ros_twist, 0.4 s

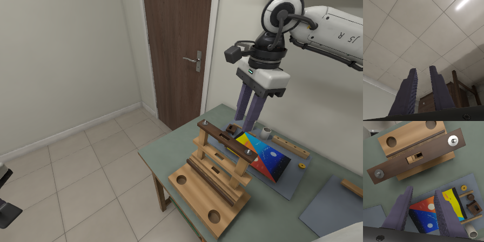R 401 -314 1096, -1 0 -100, 98 -20 -1, 40. L 386 307 1013, 27 36 -89, -92 36 -13, 24. Base. Head -20 40. Camera 150 -29 1378, 72 -26 -64, -34 -94 0

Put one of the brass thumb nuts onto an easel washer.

right_twist: {linear: {x: 0.175, y: -0.092, z: -0.177}, angular: {x: -0.01, y: 0.00, z: 1.08}}
right_gripper: {position: 0.040}
left_twist: {linear: {x: 0.000, y: 0.000, z: 0.000}, angular: {x: 0.00, y: 0.00, z: 0.00}}
left_gripper: {position: 0.023}
cmd_vel: {linear: {x: 0.000, y: 0.000}, angular: {z: 0.000}}
head: {pan: 0.00, tilt: 0.00}
